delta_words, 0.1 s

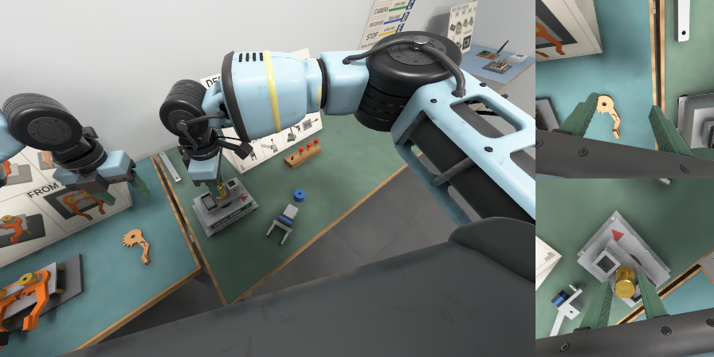R -126 366 266, 1 100 0, 7 0 -100, 36. L -343 371 236, 0 100 -1, 97 0 26, 70. Base. Head -14 52. Camera 480, 0 79 62, 100 0 0

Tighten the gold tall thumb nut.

R right 0 ccw 30 L up 1 B500500500
